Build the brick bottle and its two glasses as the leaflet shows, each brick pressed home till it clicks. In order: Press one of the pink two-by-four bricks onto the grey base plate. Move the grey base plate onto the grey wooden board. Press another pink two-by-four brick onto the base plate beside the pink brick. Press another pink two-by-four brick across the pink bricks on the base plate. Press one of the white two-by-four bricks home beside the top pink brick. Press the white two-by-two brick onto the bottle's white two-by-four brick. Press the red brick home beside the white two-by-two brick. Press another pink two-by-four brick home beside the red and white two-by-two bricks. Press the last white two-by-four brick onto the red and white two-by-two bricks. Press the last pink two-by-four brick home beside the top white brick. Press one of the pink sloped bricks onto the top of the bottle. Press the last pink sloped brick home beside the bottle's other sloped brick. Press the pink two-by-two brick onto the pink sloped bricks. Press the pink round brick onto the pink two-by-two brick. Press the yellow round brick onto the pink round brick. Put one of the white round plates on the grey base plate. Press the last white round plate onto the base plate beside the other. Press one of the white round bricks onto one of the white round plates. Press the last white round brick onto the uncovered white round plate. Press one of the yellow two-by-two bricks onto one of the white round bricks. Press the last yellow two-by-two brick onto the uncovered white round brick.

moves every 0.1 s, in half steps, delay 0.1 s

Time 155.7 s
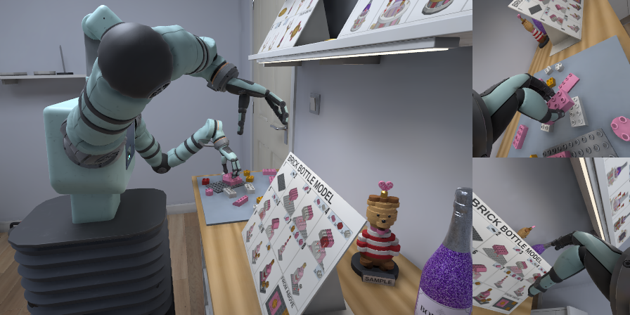C517 R510532414521595476597476492081t513490603i518589604m503589605e464499353 L491604537502600497428504569023t513479605i518444606m503444606e414599564

L506506583502524499500
L508514582499518498500e508484516
L509520578499512498500
L505528549
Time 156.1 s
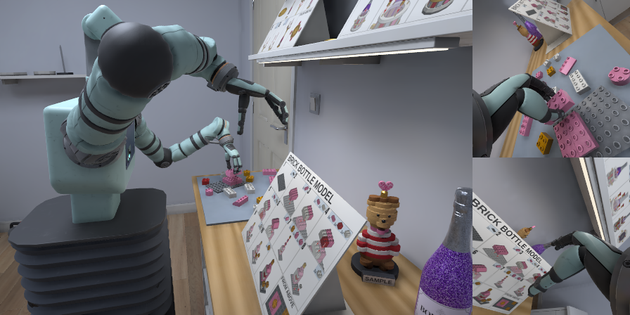C517 R511532414521595476597476493081t513490603i518589604m503589605e464499353 L493607555502600496439505579023t513479605i518444606m503444606e415595568

L500530519
L497520503503500501500
hold
hold
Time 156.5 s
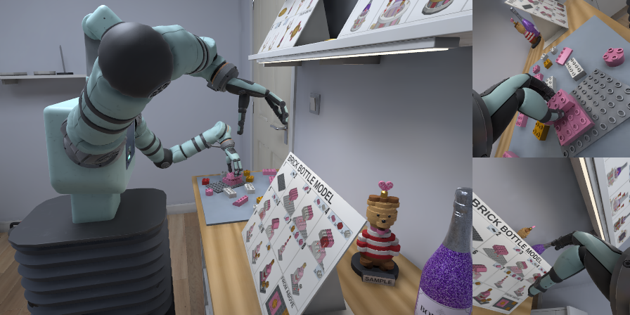C517 R510532414521595476597476493081t513490603i518589604m503589605e464499353 L493612558502600496439504579023t513479605i518444606m503444606e415596567

hold
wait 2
L499496498
L499496496
hold
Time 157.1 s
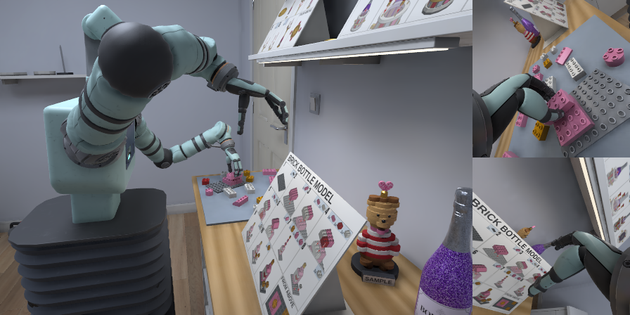C517 R510532414521595476597476492081t513490603i518589604m503589605e464499353 L493612558502600497439504579023t513479605i518444606m503444606e415596567

hold
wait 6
L496500501504498499500
L494502502506498498500
L496500501
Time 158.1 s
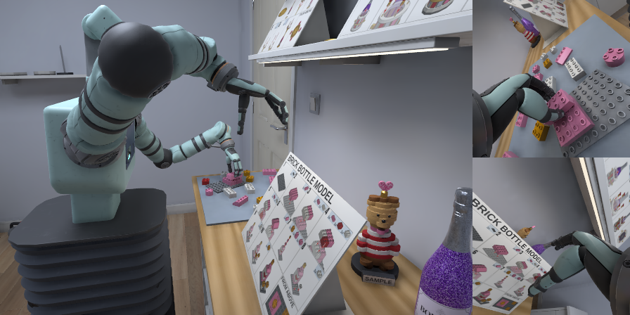C517 R511532414521595476597476492081t513490603i518589604m503589605e464499353 L493613558502600498439503579023t513479605i518444606m503444606e414596567

L498500501502500499500e504504492
L498502501
L498502501
L498502501
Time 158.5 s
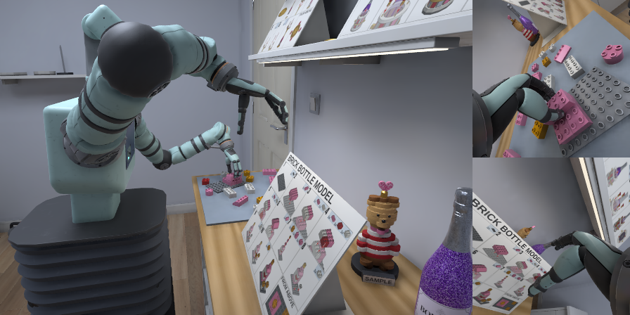C517 R510532414521595476597476492081t513490603i518589604m503589605e464499353 L493613558503600500439502579023t513479605i518444606m503444606e414597566

hold
L497500499
hold
hold
hold
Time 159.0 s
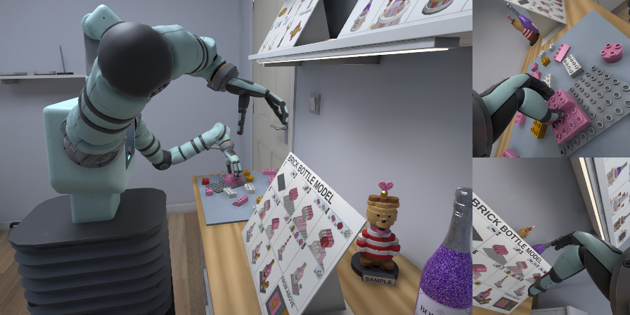C517 R510532414521595476597476492081t513490603i518589604m503589605e464499353 L493614558503600500439502579023t513479605i518444606m503444606e414597566

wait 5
Lt500499500i500501500m500501500
L498494501t500499500i500501500m500501500
L498488501t500501500i500499500m500499500
L498482501t500502500i500498500m500498500
L500480500501500502500t500503500i500497500m500497500
L500482500501500504500t500503500i500497500m500497500
